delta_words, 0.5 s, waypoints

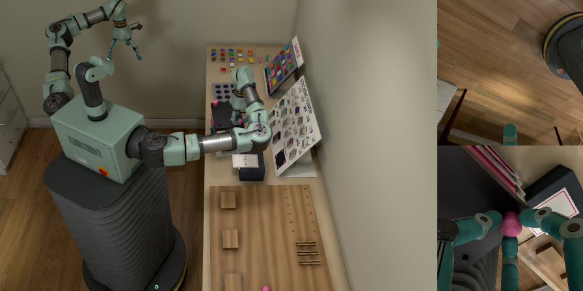R 117 1167 1221, 1 100 0, 39 -1 -92, 21, tips 0 -18 146, 17 9 146, -16 9 146. L -429 1083 1592, 0 100 0, 88 0 -48, 142, tips 0 82 147, 71 -41 147, -71 -41 147. Base. Camera 1391, 2 74 67, 100 -2 0

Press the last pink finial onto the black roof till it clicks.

R right 4 up 42 near 25 tipaway 0 open 18t500490501i507504500m493505501 B500500500
